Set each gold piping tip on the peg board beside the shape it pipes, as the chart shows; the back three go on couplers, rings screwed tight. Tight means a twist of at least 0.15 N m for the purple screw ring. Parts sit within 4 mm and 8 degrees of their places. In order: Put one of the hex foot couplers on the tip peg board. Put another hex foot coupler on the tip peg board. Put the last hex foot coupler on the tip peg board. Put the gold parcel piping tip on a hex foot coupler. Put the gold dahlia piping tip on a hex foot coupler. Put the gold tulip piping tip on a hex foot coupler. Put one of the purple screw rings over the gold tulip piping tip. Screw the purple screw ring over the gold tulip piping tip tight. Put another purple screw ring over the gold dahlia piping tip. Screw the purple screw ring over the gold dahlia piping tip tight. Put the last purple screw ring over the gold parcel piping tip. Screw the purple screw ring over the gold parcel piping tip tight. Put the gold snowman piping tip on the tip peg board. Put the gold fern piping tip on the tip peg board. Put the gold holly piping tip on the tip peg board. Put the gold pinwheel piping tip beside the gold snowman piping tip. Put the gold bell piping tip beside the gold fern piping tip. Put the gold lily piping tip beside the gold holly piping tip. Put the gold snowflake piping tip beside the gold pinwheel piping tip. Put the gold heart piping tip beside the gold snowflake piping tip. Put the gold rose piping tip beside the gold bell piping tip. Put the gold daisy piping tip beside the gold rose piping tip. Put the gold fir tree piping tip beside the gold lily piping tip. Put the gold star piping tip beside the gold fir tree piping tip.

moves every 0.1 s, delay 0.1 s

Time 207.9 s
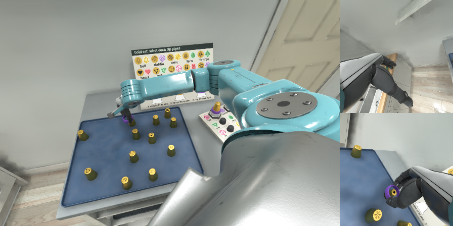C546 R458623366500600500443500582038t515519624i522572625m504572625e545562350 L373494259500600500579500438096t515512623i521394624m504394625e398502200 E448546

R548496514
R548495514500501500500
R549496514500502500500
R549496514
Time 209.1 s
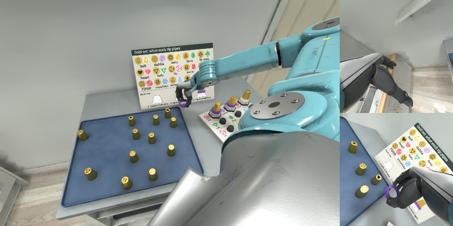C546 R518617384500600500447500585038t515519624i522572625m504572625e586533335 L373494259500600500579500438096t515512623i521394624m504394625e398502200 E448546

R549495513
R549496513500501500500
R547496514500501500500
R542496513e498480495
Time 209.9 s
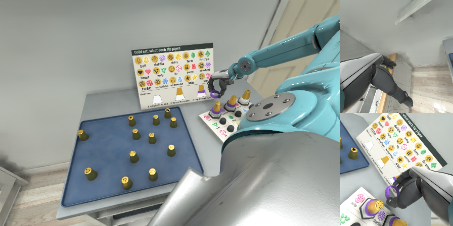C546 R559612396501600500450500587037t515519624i522572625m504572625e595522323 L373494259500600500579500438096t515512623i521394624m504394625e398502200 E448546

R546498513e519529483
R546499513
R547498514500501500500
R548498514
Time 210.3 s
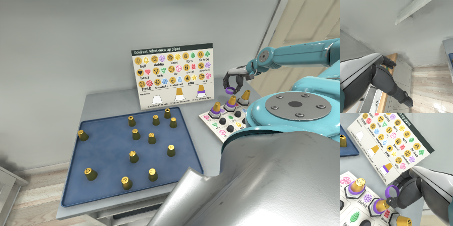C546 R579612402500600499451500587037t515519624i522572625m504572625e601533318 L373494259500600500579500438096t515512623i521394624m504394625e398502200 E448546

R545499513
R540502512
R532505510500501499500
R524509508
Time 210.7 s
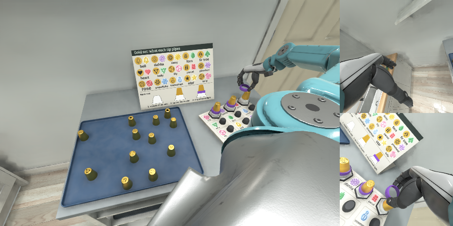C546 R594612406500600499452500587037t515519624i522572625m504572625e600540320 L373494259500600500579500438096t515512623i521394624m504394625e398502200 E448546

R515515505
R508519503
R504519502
R502517501e495514503
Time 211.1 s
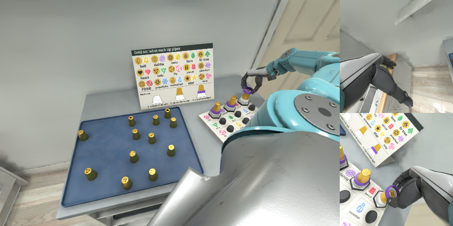C546 R600620408500600499452501588037t515519624i522572625m504572625e596547325 L373494259500600500579500438096t515512623i521394624m504394625e398502200 E448546

R501513500
R500509500
R500508500
R500507501e498510499
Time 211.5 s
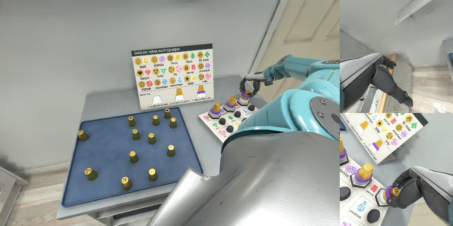C546 R600625409500600499452501588037t515520624i522572625m504572625e595551326 L373495259500600500579500438096t515512623i521394624m504394625e398503199 E448546

R501507501
R501507500
hold
hold
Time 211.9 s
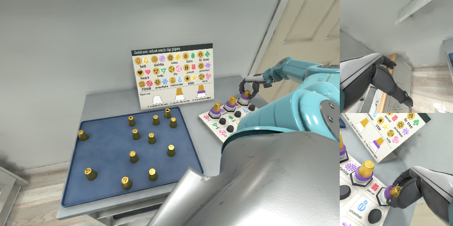C546 R600627409500600499452501588037t515520624i522572625m504572625e594554326 L373494259500600500579500438096t515512623i521394624m504394625e398503199 E448546

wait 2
R500501499
R500502499e502506496
R500503499
R500503500
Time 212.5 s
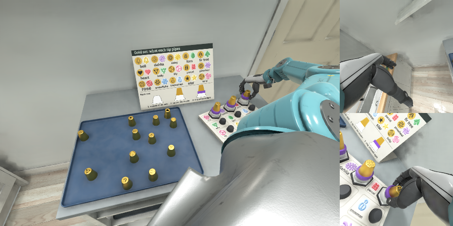C546 R601627408501600499452501588037t515520624i522572625m504572625e595555325 L373494259500600500579500438096t515512623i521394624m504394625e398502200 E448546

R500503500
R500503500e498506499
R500503500
R500503500
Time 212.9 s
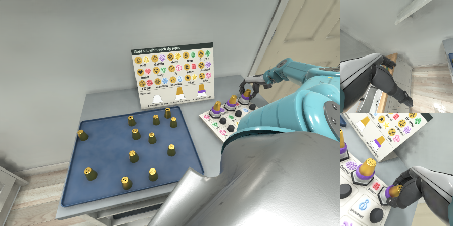C546 R600628408500600500452501588037t515520624i522572625m504572625e594557325 L373494259500600500579500438096t515512623i521394624m504394625e398502200 E448546

R500502500
hold
hold
hold
R500501500500504500500
